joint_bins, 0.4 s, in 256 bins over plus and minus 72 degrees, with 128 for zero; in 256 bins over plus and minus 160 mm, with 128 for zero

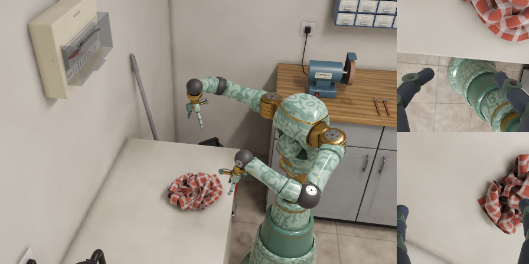R joints 92 76 -63 107 -82 115 123, 330 -327 1149, 0 0 -100, 0 100 0, 83, tips 0 -50 96, 0 49 97. L joints 79 29 -68 104 81 -89 120, 403 10 1057, 10 -29 -95, -66 -74 15, 47, tips 0 30 97, 0 -28 97. Torso joints 437. Camera 1179 923 2169, -46 -67 -58, -82 57 -1

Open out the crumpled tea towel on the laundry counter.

128 128 128 128 128 128 128 255 128 128 128 128 128 128 116 125 130 107 132 147 62 115 128 126 128 128 132 128 128
